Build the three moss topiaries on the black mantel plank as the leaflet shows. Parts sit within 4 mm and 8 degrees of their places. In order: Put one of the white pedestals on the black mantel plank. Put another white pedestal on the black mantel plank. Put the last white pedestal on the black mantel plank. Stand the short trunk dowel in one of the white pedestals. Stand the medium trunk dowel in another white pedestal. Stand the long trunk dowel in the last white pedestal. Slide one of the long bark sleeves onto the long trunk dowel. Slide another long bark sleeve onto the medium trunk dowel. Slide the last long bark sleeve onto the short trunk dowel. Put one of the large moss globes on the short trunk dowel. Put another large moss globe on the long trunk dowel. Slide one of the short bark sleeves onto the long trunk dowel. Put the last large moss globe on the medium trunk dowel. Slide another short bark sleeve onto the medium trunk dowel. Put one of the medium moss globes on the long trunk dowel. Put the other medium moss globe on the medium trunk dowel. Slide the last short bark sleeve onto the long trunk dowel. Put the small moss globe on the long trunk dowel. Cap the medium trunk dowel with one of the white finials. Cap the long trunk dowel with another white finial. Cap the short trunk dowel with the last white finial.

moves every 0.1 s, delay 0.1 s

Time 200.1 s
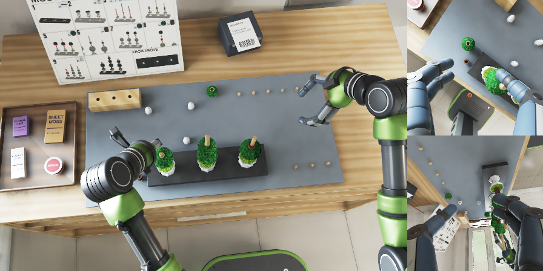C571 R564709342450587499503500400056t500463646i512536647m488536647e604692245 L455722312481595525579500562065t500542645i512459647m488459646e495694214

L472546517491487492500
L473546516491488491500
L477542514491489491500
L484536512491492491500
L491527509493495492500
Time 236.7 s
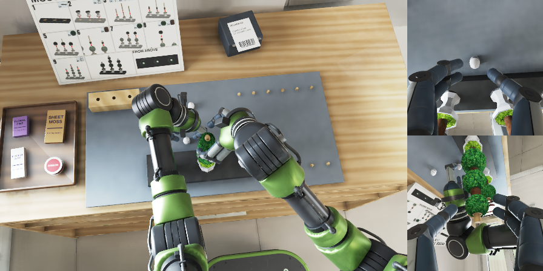C571 R503701318451586512477500403055t500463646i512535647m488535647e584692243 L486753337500600500600500493038t500528645i512473647m488473646e487685255

R523482498 L502504499
R532481504500497500500 L502504499
R540484514500494499500 L501504499
R546488524500491499500 L502504499
R549490531500490500500 L502505499
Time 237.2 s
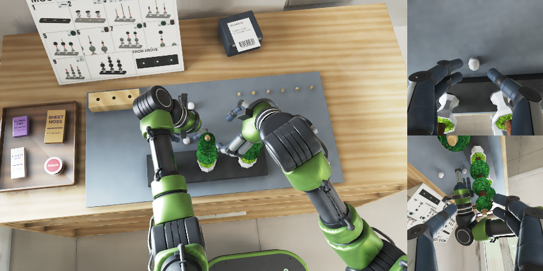C571 R517694322451587509483500402055t500463646i512535647m488535647e589693244 L486755337500600500600500493038t500528645i512473647m488473646e487685255

R549495532500490500500t500492500i500508500m500508500 L502505499
R548503530500491500500t500484500i500517500m500517500 L501504499
R545513525500492500500t500477500i500524500m500524500 L501504499
R542522521500493500500t500473500i500523500m500527500 L501504499
R540528519501494500500i500519500m500522500 L501505498
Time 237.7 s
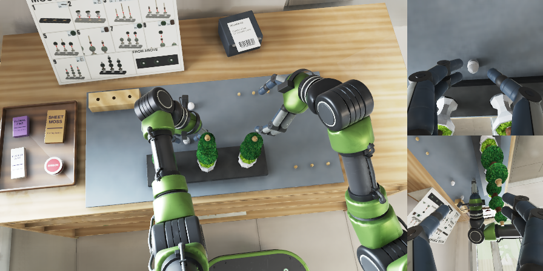C571 R538697335450587501497500400099t500441647i512557647m488558647e596693248 L486758337500600500600500493038t500528645i512473647m488473646e487685255

R538531518501494500500t500486499i500514499m500515499 L501505499
R538531518501494500500t500493499i500510499 L501505499
R537532517500495500500 L501504499
R536530516500495500500 L501505498
R532526514500495500500 L500504498
